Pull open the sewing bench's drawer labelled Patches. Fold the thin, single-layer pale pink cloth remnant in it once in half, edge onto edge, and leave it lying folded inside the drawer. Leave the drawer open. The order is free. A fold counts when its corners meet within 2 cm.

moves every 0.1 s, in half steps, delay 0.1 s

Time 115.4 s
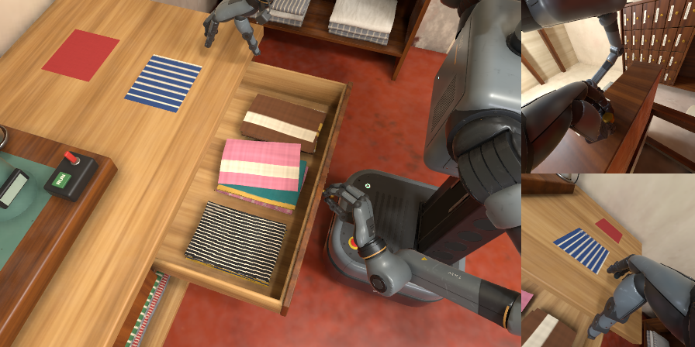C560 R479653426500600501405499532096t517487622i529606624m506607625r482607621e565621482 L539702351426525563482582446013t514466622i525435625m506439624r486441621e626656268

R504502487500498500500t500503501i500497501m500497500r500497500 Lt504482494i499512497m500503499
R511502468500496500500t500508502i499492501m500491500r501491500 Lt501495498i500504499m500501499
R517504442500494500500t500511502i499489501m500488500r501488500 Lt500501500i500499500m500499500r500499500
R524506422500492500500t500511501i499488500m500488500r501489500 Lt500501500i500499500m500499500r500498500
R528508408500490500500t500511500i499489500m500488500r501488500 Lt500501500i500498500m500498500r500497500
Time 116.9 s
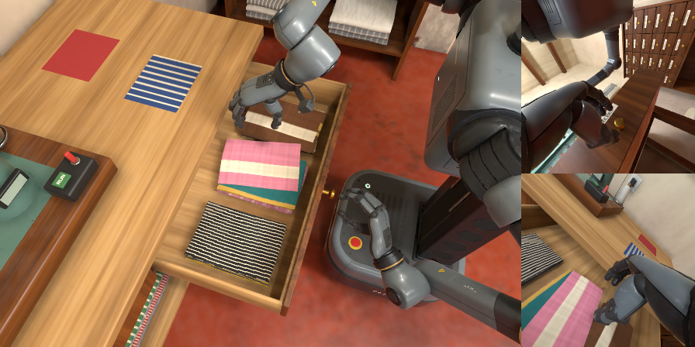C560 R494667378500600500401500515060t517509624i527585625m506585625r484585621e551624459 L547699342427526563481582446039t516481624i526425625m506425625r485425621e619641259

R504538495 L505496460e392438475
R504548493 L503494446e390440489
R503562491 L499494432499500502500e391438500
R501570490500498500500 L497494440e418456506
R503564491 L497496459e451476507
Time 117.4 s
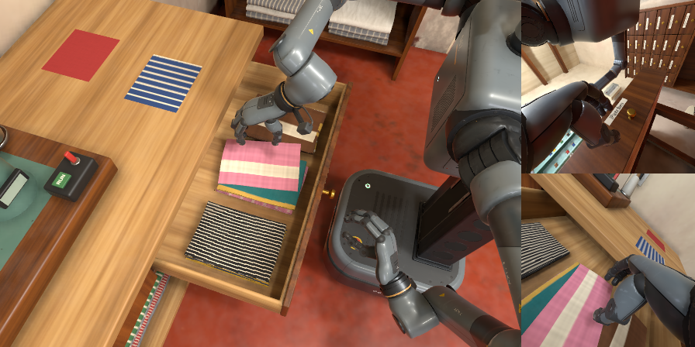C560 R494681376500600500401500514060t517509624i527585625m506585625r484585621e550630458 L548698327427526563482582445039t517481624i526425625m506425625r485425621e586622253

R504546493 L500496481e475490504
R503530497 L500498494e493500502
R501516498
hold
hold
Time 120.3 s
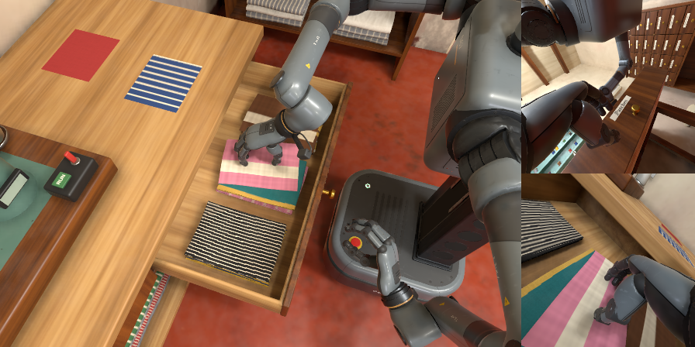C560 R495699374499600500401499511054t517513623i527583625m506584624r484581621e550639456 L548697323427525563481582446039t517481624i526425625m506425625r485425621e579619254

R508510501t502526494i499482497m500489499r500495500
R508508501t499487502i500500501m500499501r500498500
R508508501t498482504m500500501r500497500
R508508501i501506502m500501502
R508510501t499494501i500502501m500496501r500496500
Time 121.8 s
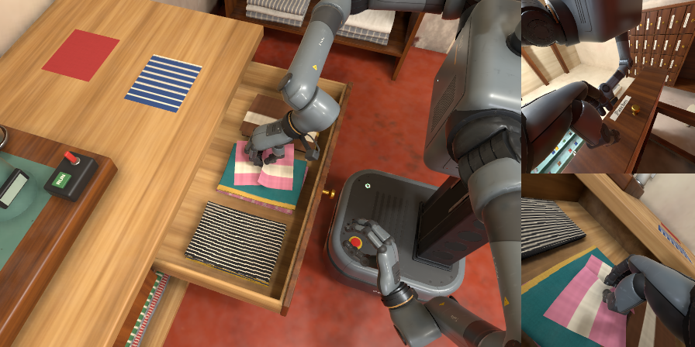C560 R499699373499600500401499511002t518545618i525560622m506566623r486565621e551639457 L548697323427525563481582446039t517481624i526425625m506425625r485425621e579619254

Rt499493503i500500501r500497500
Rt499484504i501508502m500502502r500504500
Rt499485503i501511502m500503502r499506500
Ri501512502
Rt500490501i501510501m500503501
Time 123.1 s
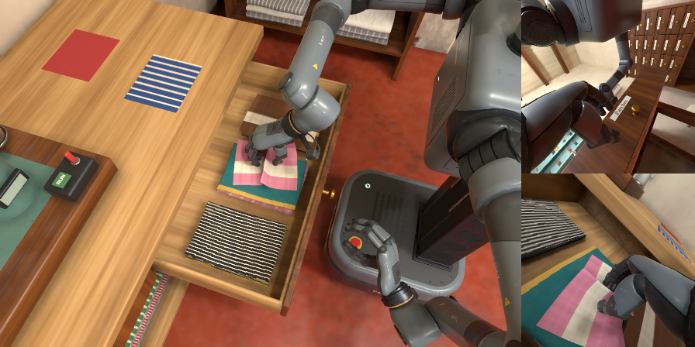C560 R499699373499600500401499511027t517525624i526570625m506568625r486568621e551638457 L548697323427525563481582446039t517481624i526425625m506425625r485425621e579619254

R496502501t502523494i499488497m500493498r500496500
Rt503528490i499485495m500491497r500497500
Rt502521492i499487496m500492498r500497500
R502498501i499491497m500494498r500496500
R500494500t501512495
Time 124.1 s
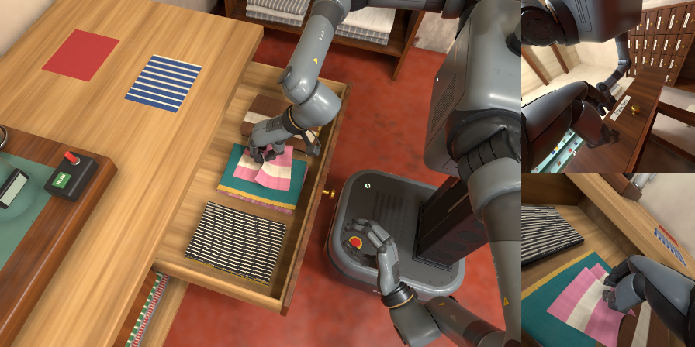C560 R499695373499600500401500511000t518546619i525559623m506558623r486558621e550636457 L547697323427526563481582446039t517481624i526425625m506425625r485425621e579619254

R529442476500508500500
R537448470501514498500m500494498
R541456465501520498500r500499500e487488456
R544464464501524498500i499487495
R535474471501520498500t503515493
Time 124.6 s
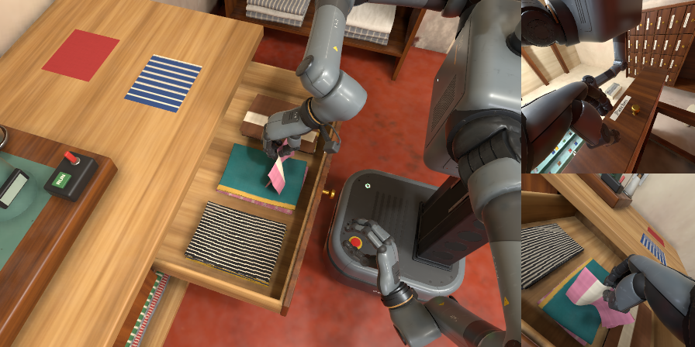C560 R508679365500600500402500521000t517546619i525559623m506557623r487555621e548629450 L547697323427525563481582446039t517481624i526425625m506425625r485425621e580619254

R523482480501514498500e493482470
R512490489e494482485
R505496497i499486495
hold
Rt503516493m500494497
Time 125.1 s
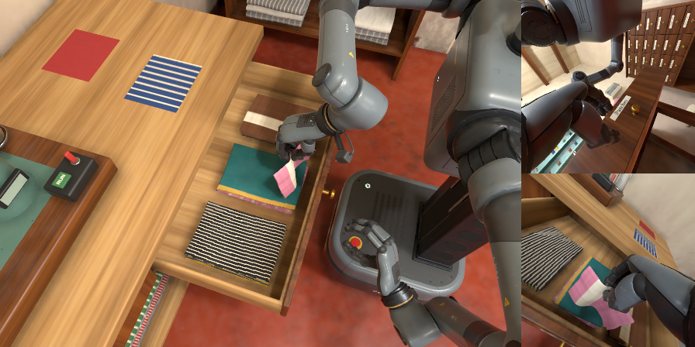C560 R514674361501600500405501532000t517546620i525558623m506557623r487554621e546626443 L548697323427526563481582446039t517481624i526425625m506425625r485425621e579619254

Rr500499500
Rm500493498
Rt503517492m500493497
Ri499485495
Rr500499500
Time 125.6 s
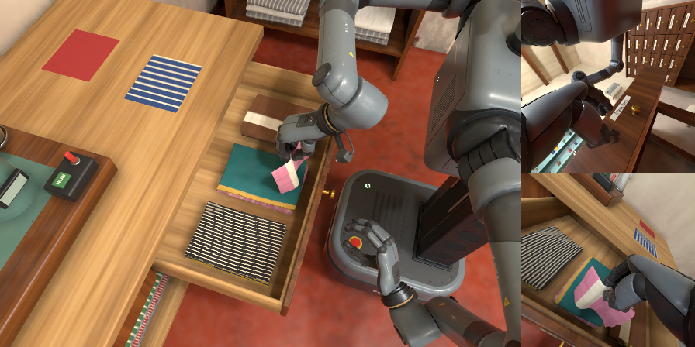C560 R514674361501600500405501532000t517546620i525558624m506556624r487554621e546626443 L547697323427526563481582446039t517481624i526425625m506425625r485425621e579619254

Ri499485494m500493497
Rm500492497
hold
Rt503518491i499485494r500499500
hold
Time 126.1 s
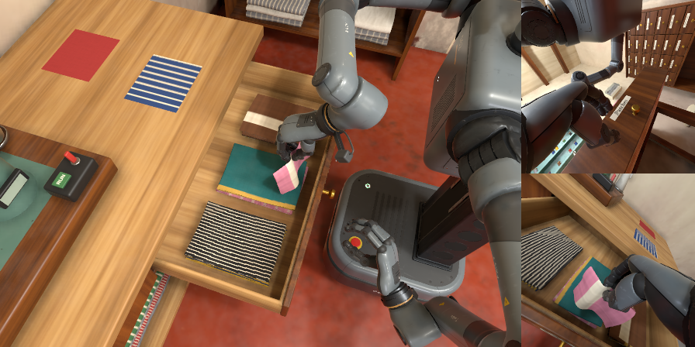C560 R514674361501600500405501532000t517545620i524558624m506556624r487553621e546626443 L547697323427525563481582446039t517481624i526425625m506425625r485425621e579619254

Rt503519491
hold
hold
hold
hold
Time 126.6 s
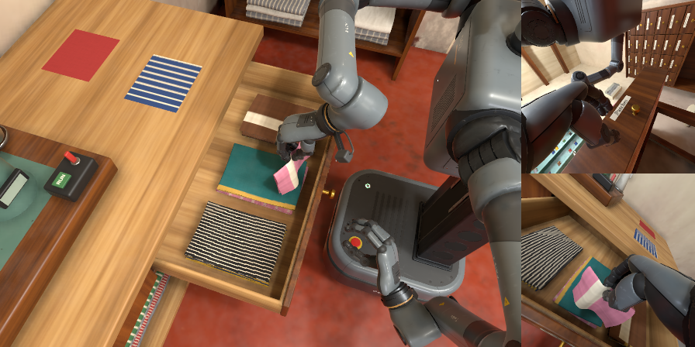C560 R514674361501600500405501532000t517545621i524558624m506556624r487552621e546626443 L547697323427525563481582446039t517481624i526425625m506425625r485425621e579619254

hold
Rm500492496
hold
hold
hold
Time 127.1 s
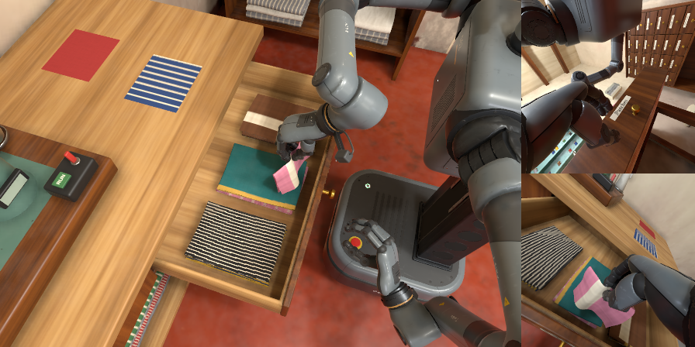C560 R514674361501600500405501532000t517545621i524558624m506556624r487552621e546626443 L547697323427525563481582446039t517481624i526425625m506425625r485425621e579619254

hold
hold
hold
R497508501t503516493i499486495m500493497
R495516503t502511496i499489496m500494498
R488524504500502500500t502508497i499491497m500495498
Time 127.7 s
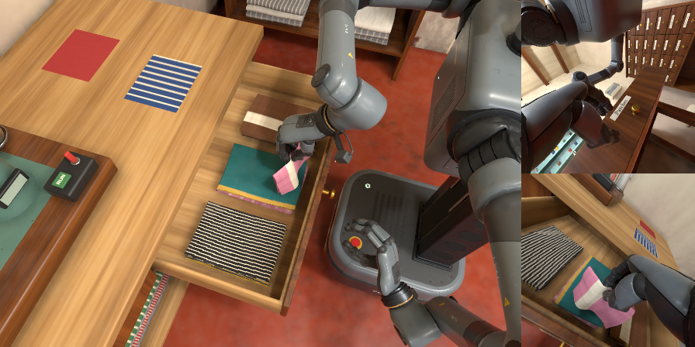C560 R514675361501600500405501532000t517545621i524558624m506556624r487552621e546626443 L548697323427525563481582446039t517481624i526425625m506425625r485425621e579619254

R481528506t501506498i499492497m500496498r500499500
R472530510t501505499i499493498
R466530512t501503499i499494498
R464530513t501503499
R464530513t501502499m500497499
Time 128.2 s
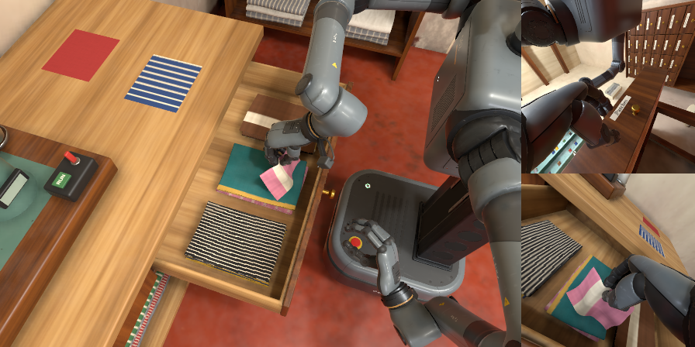C560 R507683363501600500405501532000t517544622i524558625m506556625r487551621e546629444 L547697323427526563481582446039t517481624i526425625m506425625r485425621e579619254

R464530513i500495498
R465530511t501502500
R466530512t501502500
R466530512
R466526512e502518501
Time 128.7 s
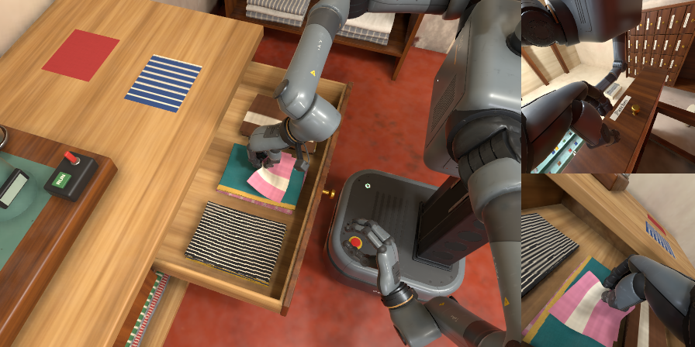C560 R498691366501600500405501532000t517543622i524557624m506555625r487551621e547632445 L547697323427526563481582446039t517481624i526425625m506425625r485425621e579619254

R468524513i500496499
R471522511
R474516508
R479512506r500499500
R486508504
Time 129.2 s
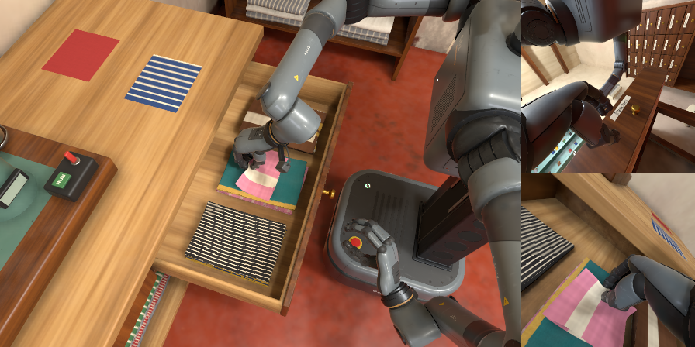C560 R489697369501600500405501532000t517542622i524557625m506555625r487551621e547636444 L547697323427526563481582445039t517481624i526425625m506425625r485425621e579619254

R495502503
hold
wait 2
R498500499t500502499i500497499r500501500
Rt500498500i500499499m500500499r500504500
R496500501499498502500t500490501i501505500m500508500r499513501
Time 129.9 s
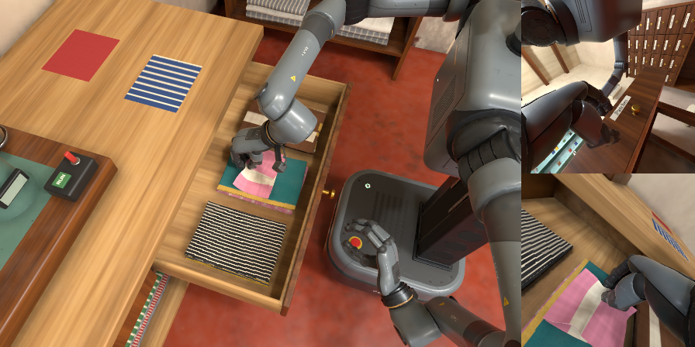C560 R487698370501600500405501532000t517542622i524557625m506555625r487550621e547636444 L547697323427525563481582446039t517481624i526425625m506425625r485425621e579619254

R493500502t500493501i500502500m500504500r499507500
R492498504t500489501i501507501m500508501r499507499
R495496503t500496500i500502500m500502500r500503499
R497490501t500492500i501507500m500507500r499508500
R500482500t500492500i501508500m500508500r499509500
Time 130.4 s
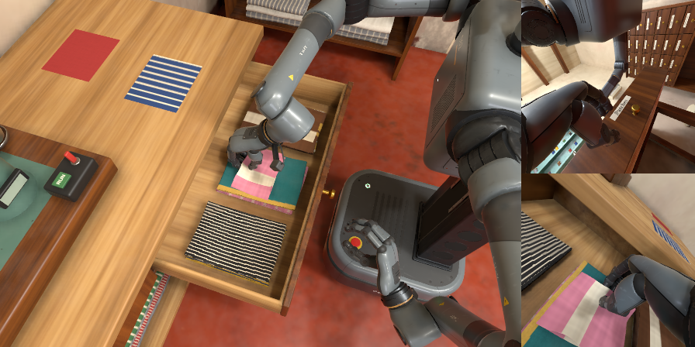C560 R486698370500600500405500532013t517532623i525561625m506561625r486560621e547636444 L547697323427526563481582446039t517481624i526425625m506425625r485425621e579619254

R503468499r499508500
R505454497t500499500i500502500m500501500r500502500
R516440495t500496500i500504500m500504500r500505500
R528430492t500492500i501508500m500508500r499508500e499472508
R537424489t500491500m500509500e500472506
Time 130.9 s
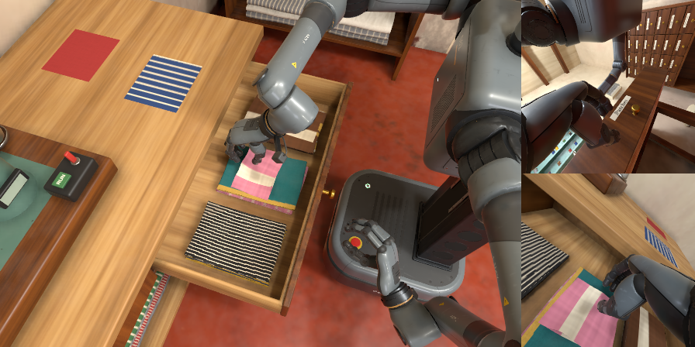C560 R487688370500600500405500532028t517525623i526569625m506569625r485569621e547630445 L547697323427526563481582446039t517481624i526425625m506425625r485425621e579619254

R541422484e501470498
R540424486r500502500e497466495
R538434487
R528450490
R519468494
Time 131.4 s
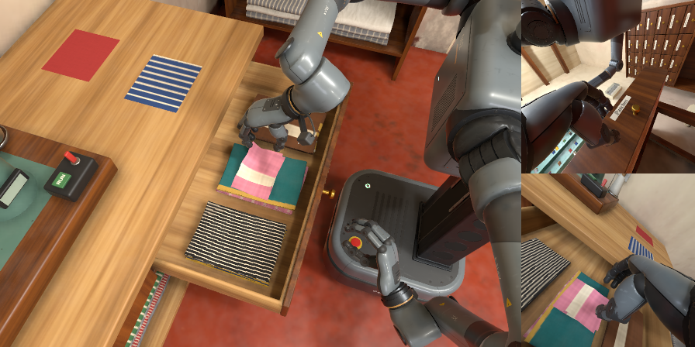C560 R498668366500600500405500532045t517516623i526577625m506578625r485578621e547622446 L548697323427525563481582446039t517481624i526425625m506425625r485425621e580619254

R509484497
hold
hold
hold
hold
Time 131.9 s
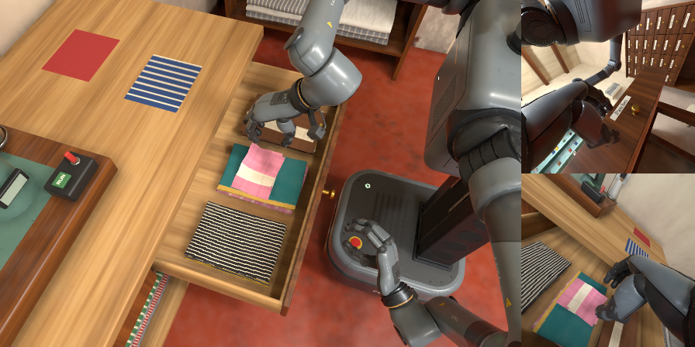C560 R501663365500600500405500532045t517516623i526577625m506578625r485578621e547620445 L547697323427525563481582446039t517481624i526425625m506425625r485425621e580619254

hold
hold
hold
hold
hold
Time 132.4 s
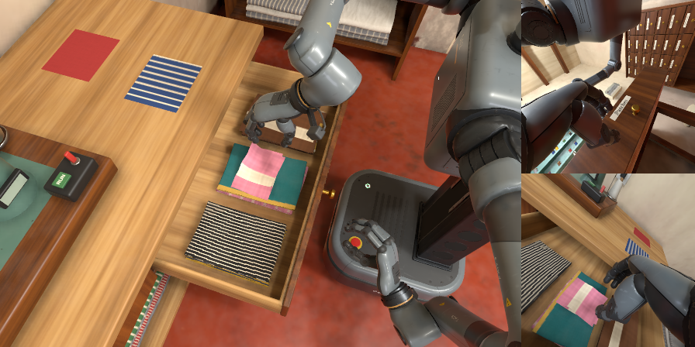C560 R501663365500600500405500532045t517516623i526577625m506578625r485578621e547620445 L547697323427525563481582446039t517481624i526425625m506425625r485425621e580619254

done
